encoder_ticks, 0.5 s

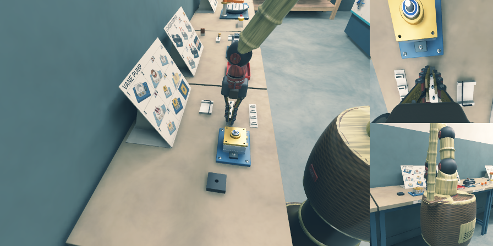R joints 23 15 37 99 0 29 -106, 494 -195 33, 1 0 -100, 99 -13 1, 7. Torso joints 277. Camera 585 487 613, 11 -73 -67, -99 -11 -4
2309,2214,2467,3174,2051,2379,847,7,277

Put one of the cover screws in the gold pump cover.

2309,2206,2463,3178,2051,2387,847,0,277
